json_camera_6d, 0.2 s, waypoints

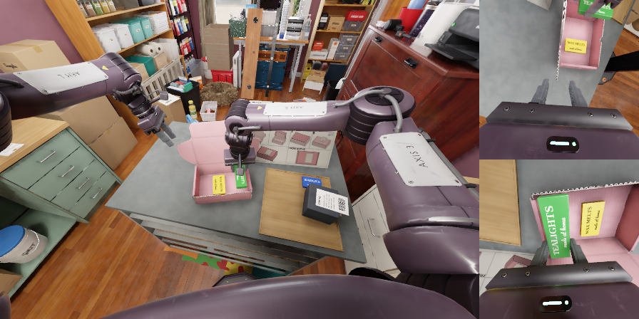R -1 39 666, -1 52 85, -99 8 -6, 41. L -266 -78 619, 37 64 67, 13 68 -72, 40. Base. Head -9 49. Camera 645, 0 -66 -76
{"right": {"position": [-0.001, 0.039, 0.666], "rotation": [0.101, 0.850, -0.517, -0.995, 0.081, -0.061], "gripper": 0.041}, "left": {"position": [-0.266, -0.078, 0.619], "rotation": [0.918, -0.358, -0.171, 0.131, 0.682, -0.720], "gripper": 0.040}, "base": [0.000, 0.000, 0.000], "head": [-0.149, 0.851]}

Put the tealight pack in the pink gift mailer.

{"right": {"position": [-0.023, 0.052, 0.703], "rotation": [0.082, 0.854, -0.513, -0.997, 0.066, -0.049], "gripper": 0.035}, "left": {"position": [-0.267, -0.078, 0.619], "rotation": [0.918, -0.357, -0.170, 0.131, 0.681, -0.720], "gripper": 0.040}, "base": [0.000, 0.000, 0.000], "head": [-0.148, 0.851]}
